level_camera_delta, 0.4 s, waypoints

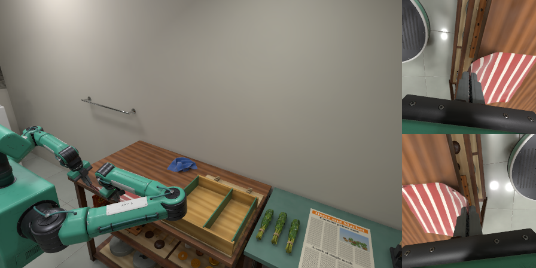R -387 802 937, 2 95 32, -48 29 -83, 3. L -576 801 1048, 27 95 18, 48 -29 83, 3. Base. Camera 912, 2 41 91, 100 -5 0

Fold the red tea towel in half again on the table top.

R496471492487500508497 L495472492487500508497 B500500500
